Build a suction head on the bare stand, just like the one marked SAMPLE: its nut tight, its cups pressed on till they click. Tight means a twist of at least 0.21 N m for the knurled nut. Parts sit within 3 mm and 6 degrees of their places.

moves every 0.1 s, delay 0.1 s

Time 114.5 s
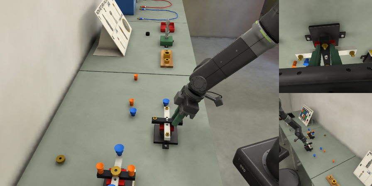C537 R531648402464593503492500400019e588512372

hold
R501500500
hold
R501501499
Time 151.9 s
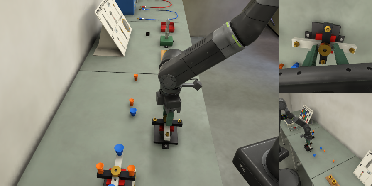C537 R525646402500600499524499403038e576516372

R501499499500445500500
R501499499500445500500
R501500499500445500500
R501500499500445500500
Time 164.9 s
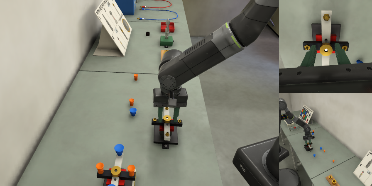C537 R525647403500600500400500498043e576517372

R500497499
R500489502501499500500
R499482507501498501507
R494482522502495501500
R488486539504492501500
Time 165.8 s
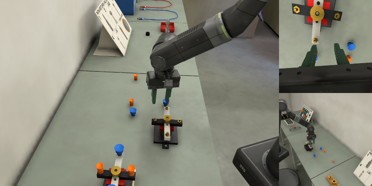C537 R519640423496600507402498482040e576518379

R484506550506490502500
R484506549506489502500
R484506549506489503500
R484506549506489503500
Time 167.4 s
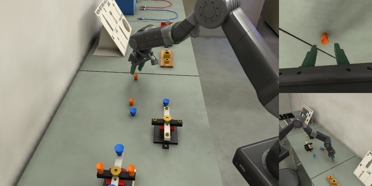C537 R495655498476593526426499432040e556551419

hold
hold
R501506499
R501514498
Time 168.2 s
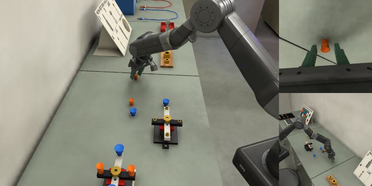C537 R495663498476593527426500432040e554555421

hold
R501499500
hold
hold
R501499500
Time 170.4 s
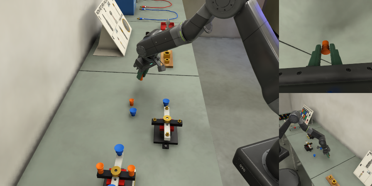C537 R502652481475593527427500432020e561538409

R521486453
R521486453
R521486454
R521487454500499500500
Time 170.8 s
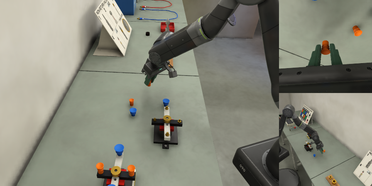C537 R511646460475593527427500432020e569526395

R521487453
R521486453
R521486453
R521487454499499500500
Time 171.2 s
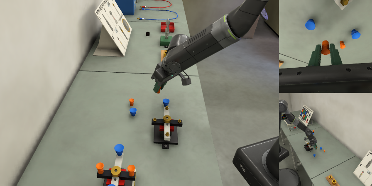C537 R520640440475593527427500431020e580517382

R521487454
R521488453
R520491455
R518495459
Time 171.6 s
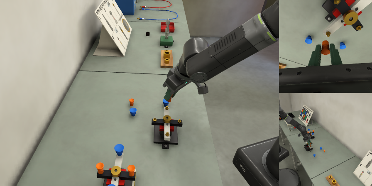C537 R529635419475593527428500431020e593510370

R515500466
R511506475
R506512484499499500500
R503516492
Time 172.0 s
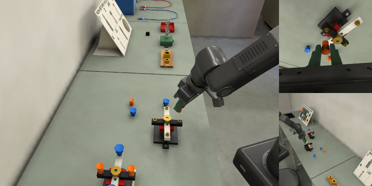C537 R535634404475593527428500431020e601508364

R501513497500500500500
R500507499
hold
hold
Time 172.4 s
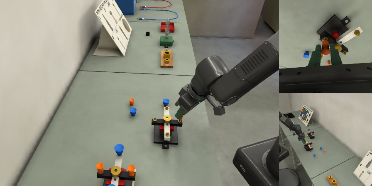C537 R536640402475593526428500430020e596509365

hold
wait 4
R500501499
R501504499
R501506500
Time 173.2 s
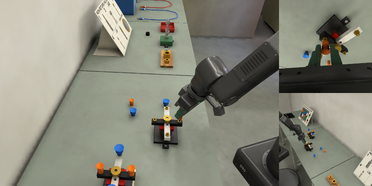C537 R536640402475593526428500430020e596509365

R501507500
R501506500
R501504499
R500503499
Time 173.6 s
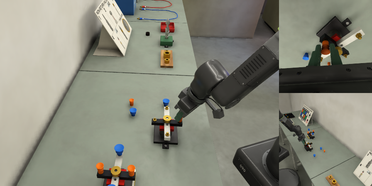C537 R536643402475593526428500430020e593510366

R500502500
hold
hold
R500500499
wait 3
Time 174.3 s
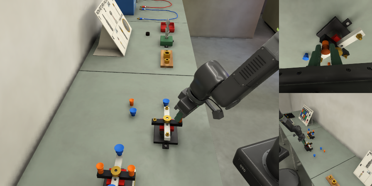C537 R536643402475593526428500430020e592510366

R500500499500500500500
hold
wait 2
R501500499500500500527
hold
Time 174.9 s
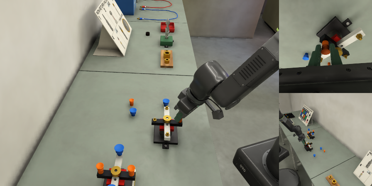C537 R536643402475593527428501430020e592510366

hold
hold
hold
R500499500
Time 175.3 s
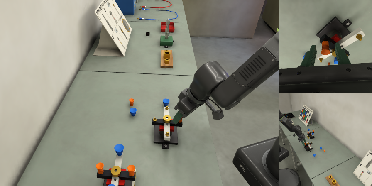C537 R536643402475593527428501430047e592510366

R500497500
R500491500499500501500
R500483502499499501500
R499473511500497500500
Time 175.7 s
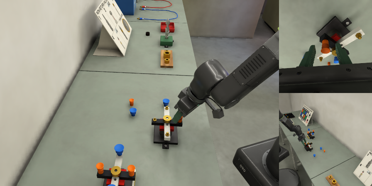C537 R536642402475593526428500430047e594510366

R497470522500496499500
R494483534500494499500
R492501543500491499500
R491513546500490499500
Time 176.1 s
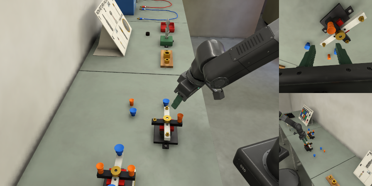C537 R535632411473593524433500426047e602508366

R492518545500491499500
R493521543500491499500
R493522541500492500500
R495522535501493500500
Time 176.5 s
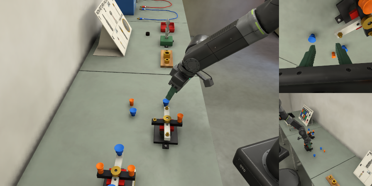C537 R531639431471594519444499417047e589512378

R496521527501494500500
R497521520501496500500
R499521514500497499500
R500519507
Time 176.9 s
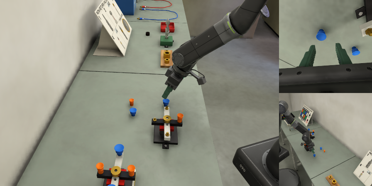C537 R529649444470594516452500412047e580519391

R500515503
R500508500
hold
R501500499
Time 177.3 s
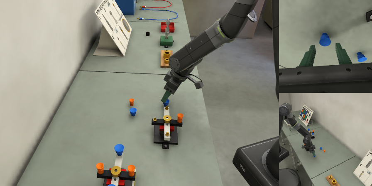C537 R528656447470594515453500412047e575523395

hold
hold
R501500499
R501507499
R500514499
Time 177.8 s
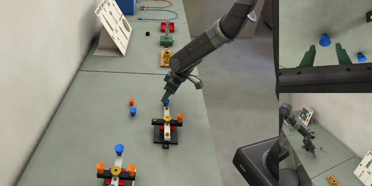C537 R529656447470594516453500412047e575523395

R500516500
R501514500
R501508499
R501503499
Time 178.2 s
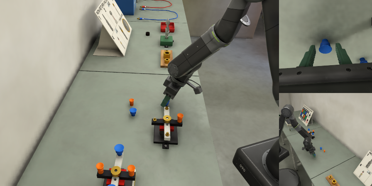C537 R528663447470594516453500412047e571526399

hold
hold
R500499499500500500460
R500499499500500500460
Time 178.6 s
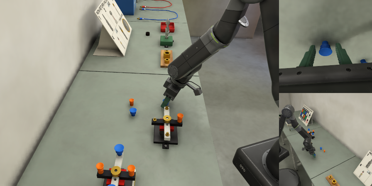C537 R529663447470594516453500412047e570527399

R501499499500500501460
R501499500501500501467
R501497499
R500488498500500500500
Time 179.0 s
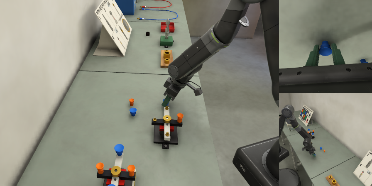C537 R529663447470594516453500412028e570527399

R500477495
R499466485500501500500
R499460473500502500500
R498461463500502500500
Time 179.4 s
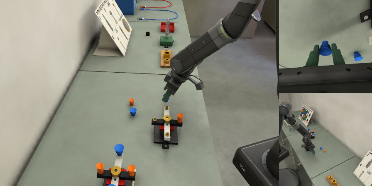C537 R528652442470594516452500412028e576521393

R497466458500503500500
R497473459500503500500
R497481464499502500500
R498495476499502500500
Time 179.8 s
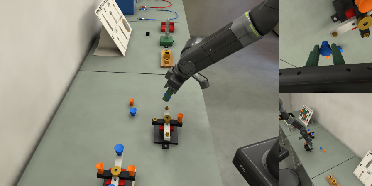C537 R527638425471594518448500414028e587513377

R499508487
R499508494
hold
hold
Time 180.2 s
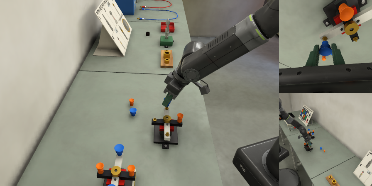C537 R526640420471594518447500415028e588512374

R501500500
hold
R501501499
R501503499
R501505499
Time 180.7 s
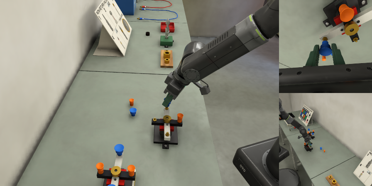C537 R526640420471594518447500415028e588512374

R501507500
R501506500
R501505499
R500503499
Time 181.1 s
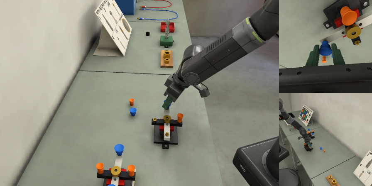C537 R526643420471594518447500415028e585513375

hold
hold
R501502499500500500515
R501501499500500500512
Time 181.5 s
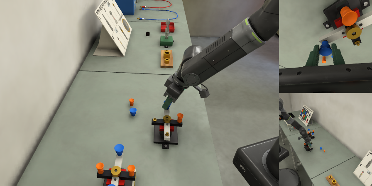C537 R526643420471594518447500415028e585513375

hold
hold
hold
hold
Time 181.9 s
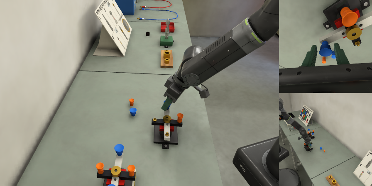C537 R526644420471594518447500415040e585514375

R500498500
R500490500
R498482502
R486480510501497500500
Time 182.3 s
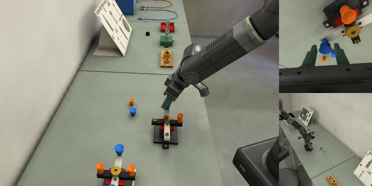C537 R526641420471594518447500415040e586513375

R473484520500495500500
R465497526500494500500
R463509528500493501500
R463517528501493501500
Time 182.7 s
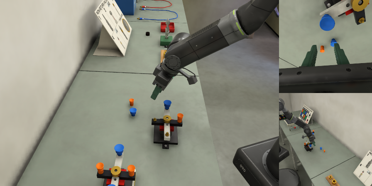C537 R514637429470594516454500411040e583515378

R464519527501493501500
R466520525501493501500
R469520523500494501500
R475518519500496501500
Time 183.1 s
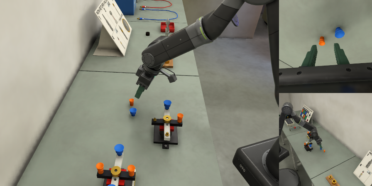C537 R498646442467594513464500407040e568524388

R482517514501497501500
R489516508501498501500
R494515504
R499509502500499500500
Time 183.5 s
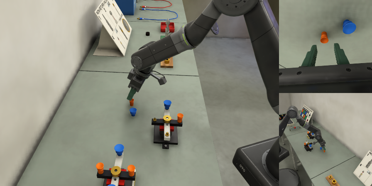C537 R491654447466593512467500405040e559533395

R501502500
hold
hold
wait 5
R501506499
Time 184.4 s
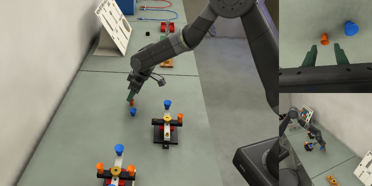C537 R490656448466593511468500405040e557534396

R501513499
R501517499
R501515499
R501508499
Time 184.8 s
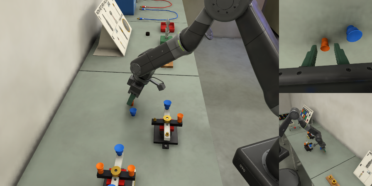C537 R490662447466594511468500405040e555537397

hold
hold
R502499500500500501460
hold
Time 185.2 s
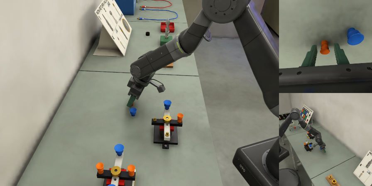C537 R490663447466593511468500405040e554538398

hold
hold
hold
hold
R501497499
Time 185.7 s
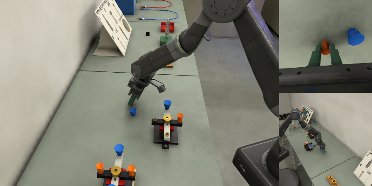C537 R490663448466593511468500405020e554538398

R502489497
R505480492
R511474480500501500500
R517472469
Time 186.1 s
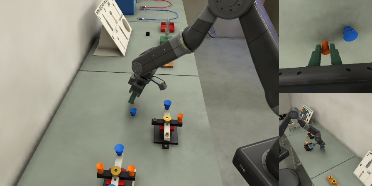C537 R492658445466593511468500405020e556535396

R521474462500501500500
R522477460500502499500
R522478459
R522478459500501500500
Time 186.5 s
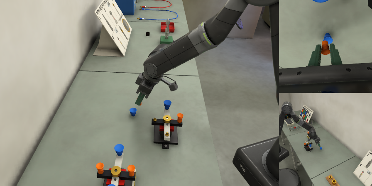C537 R500647428467593512466500406020e567524384

R523477459500501500500
R523479460500501500500
R520485464499501500500
R516492470499501500500
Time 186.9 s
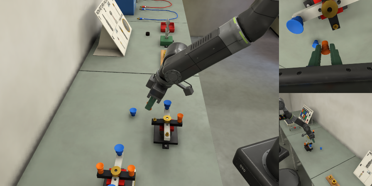C537 R510638411466593513464500407020e581515372

R511503481
R505510490
R501509496
R501503499
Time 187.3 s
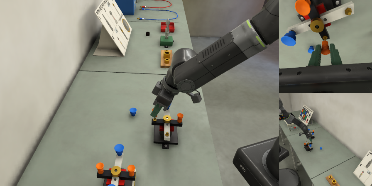C537 R513639404467593513463500407020e585513368

hold
hold
R501501500
R501503500
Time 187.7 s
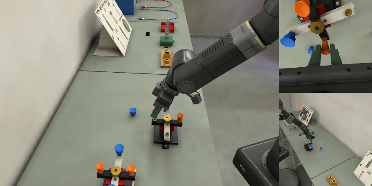C537 R513640404467593513464500407020e584513369

R501506500
R501507500
R500506500
R501505500
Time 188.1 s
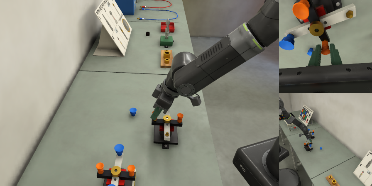C537 R513642404466593513464499407020e582514369

R501503500
R501502500
hold
hold
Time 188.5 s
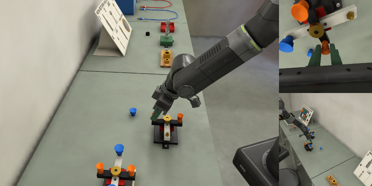C537 R513643404466593513464499407020e581514369

R501499500500500500500
hold
hold
hold
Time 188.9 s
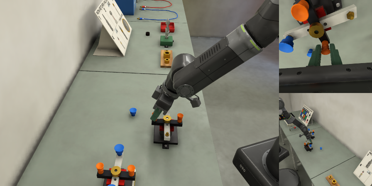C537 R513643404466593512464499407020e581514369

R501499500501500500527
hold
hold
hold
hold
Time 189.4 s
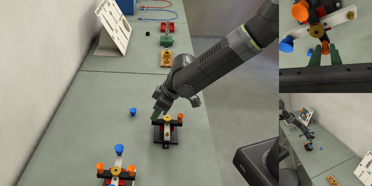C537 R513643404466593512464499407020e581514369

hold
R501497499
R501489500
R498481503500498500500
